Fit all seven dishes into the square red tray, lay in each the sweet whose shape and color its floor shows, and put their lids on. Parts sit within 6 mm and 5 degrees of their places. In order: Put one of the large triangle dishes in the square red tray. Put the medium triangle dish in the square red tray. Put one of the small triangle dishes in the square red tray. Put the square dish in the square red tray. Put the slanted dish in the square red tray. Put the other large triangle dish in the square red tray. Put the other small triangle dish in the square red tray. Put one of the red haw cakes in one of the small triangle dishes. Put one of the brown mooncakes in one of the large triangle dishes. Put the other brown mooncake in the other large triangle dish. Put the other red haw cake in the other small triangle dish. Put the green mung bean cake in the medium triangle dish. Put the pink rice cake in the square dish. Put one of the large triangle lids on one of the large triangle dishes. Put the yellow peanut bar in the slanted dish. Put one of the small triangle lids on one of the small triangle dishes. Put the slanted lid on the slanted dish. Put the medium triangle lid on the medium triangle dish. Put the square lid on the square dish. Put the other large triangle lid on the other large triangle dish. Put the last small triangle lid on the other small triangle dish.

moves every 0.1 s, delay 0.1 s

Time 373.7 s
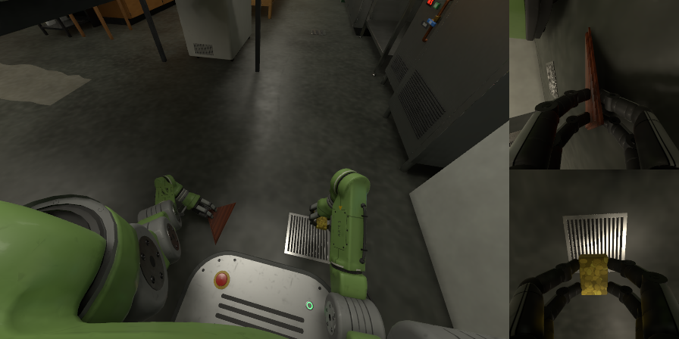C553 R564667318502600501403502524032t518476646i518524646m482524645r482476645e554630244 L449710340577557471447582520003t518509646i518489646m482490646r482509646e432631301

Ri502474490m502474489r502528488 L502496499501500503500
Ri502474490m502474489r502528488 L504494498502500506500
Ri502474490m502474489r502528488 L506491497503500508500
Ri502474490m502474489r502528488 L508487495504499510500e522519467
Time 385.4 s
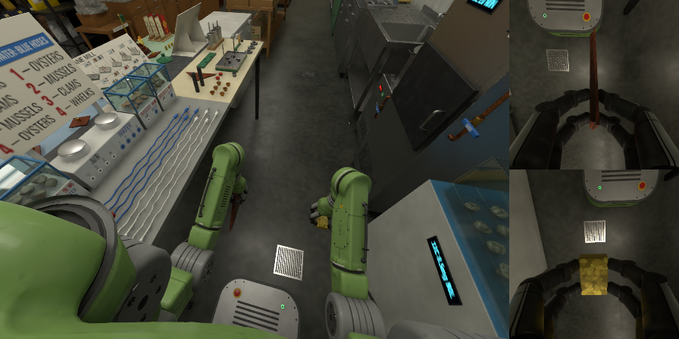C553 R564665317502600501403501524032t518476646i518524646m482524645r482476645e554629243 L481666339501600499403501523003t518508646i518489646m482490646r482508646e461630271

R500479499i502474490m502474489r502528488e500479500 L500478499e500479501
R500480499i502474490m502474489r502528488e500480500 L500479499e500480500
R500478499i502474490m502474489r502528488e500479501 L500477499e500478500
R499478499i502474490m502474489r502528488e500479501 L499478499e500479500
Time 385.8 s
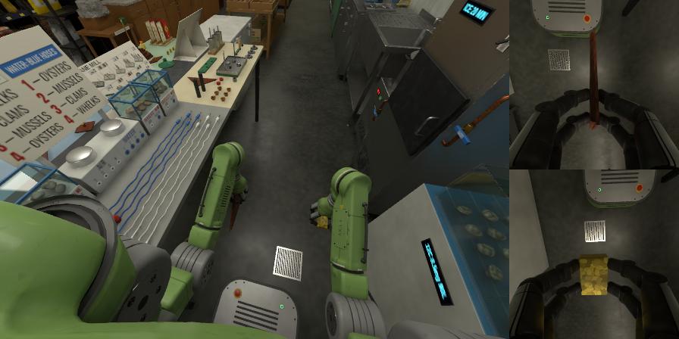C553 R564665317502600501403501524032t518476646i518524646m482524645r482476645e554629243 L481666339501600500403501523003t518508646i518489646m482490646r482508646e461630271

R499479499i502474490m502474489r502528488e500480501 L499479499e500480500
R500479499i502474490m502474489r502528488e500480501 L500479499e500480501
R500479499i502474490m502474489r502528488e500480501 L500479499e500480501
R500481499i502474490m502474489r502528488e500480500 L500480499e500480500
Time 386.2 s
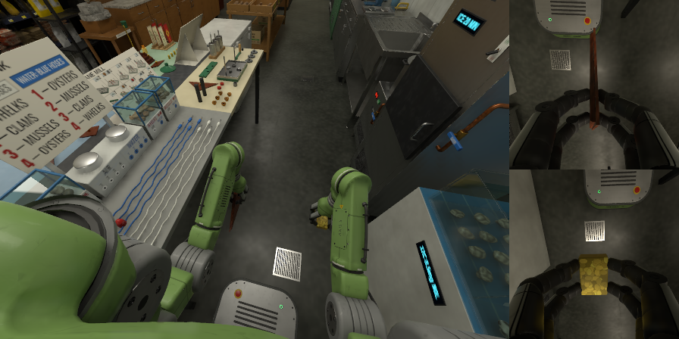C553 R564665317502600501403501524032t518476646i518524646m482524645r482476645e554628243 L481665339501600499403501523003t518508646i518489646m482490646r482508646e461630271

R500479499i502474490m502474489r502528488e500479501 L500479499e500479500
R500478499i502474490m502474489r502528488e500479501 L500478499e500479501
R500479499i502474490m502474489r502528488e500480501 L500479499e500480501
R500481499i502474490m502474489r502528488e500481500 L500480499e500481501
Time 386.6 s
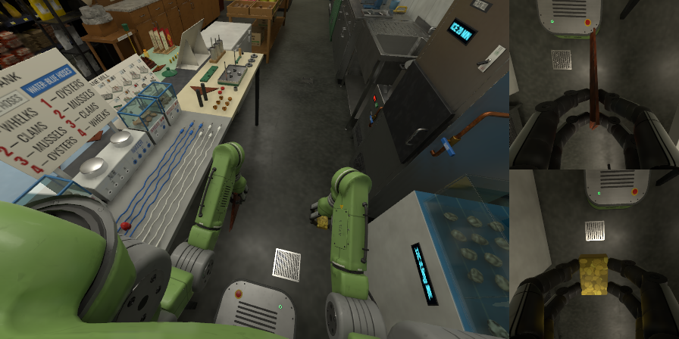C553 R564665317502600501403501524032t518476646i518524646m482524645r482476645e554629243 L481666339501600500403501523003t518508646i518489646m482490646r482508646e461630271

R500480499i502474490m502474489r502528488e500480501 L500480499e500480501
R499479499i502474490m502474489r502528488e500480501 L500479499e500479501
R499479499i502474490m502474489r502528488e500480501 L499479499t500471482m500544466r500461471e500479500
R500479499i502474490m502474489r502528488e500480501 L499479499e500480501
